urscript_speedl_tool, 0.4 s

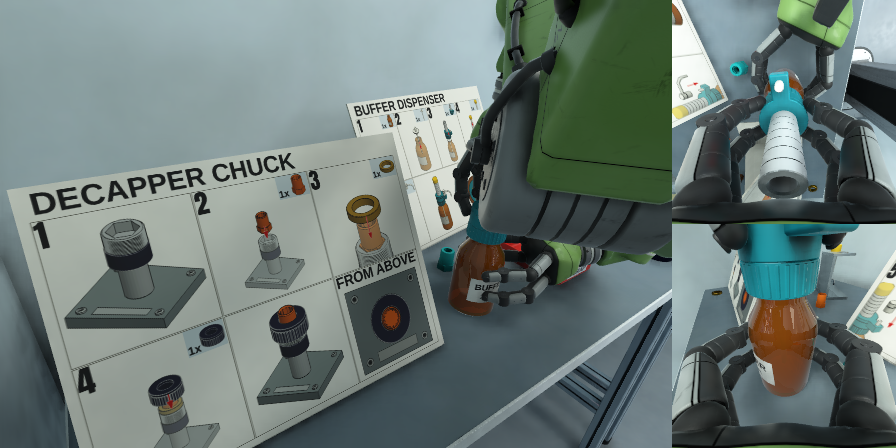R 229 338 504, -97 20 -14, -14 0 99, 61, tips 18 -39 147, 18 38 146, -18 38 146, -18 -39 145. L 226 237 502, -1 100 0, 46 0 -89, 39, tips 18 28 147, 18 -27 147, -18 -25 146, -18 25 146. Base. Camera 402, 1 46 89, 100 -3 0

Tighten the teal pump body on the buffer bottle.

speedl(in_tool([0.000, 0.000, 0.000, 0.00, 0.00, 0.00]), a=5) # right
rq_move(161) # right
set_thumb([0.000, 0.000, 0.000]) # right
set_index([0.000, 0.000, 0.000]) # right
set_middle([0.000, 0.000, 0.000]) # right
set_ring([0.000, 0.000, 0.000]) # right
speedl(in_tool([0.001, 0.000, 0.001, 0.00, 0.00, 0.06]), a=5) # left
rq_move(212) # left
set_thumb([0.001, -0.023, -0.010]) # left
set_index([0.000, 0.035, -0.019]) # left
set_middle([0.000, 0.035, -0.017]) # left
set_ring([0.000, -0.036, -0.019]) # left
set_base([0.000, 0.000, 0.000])
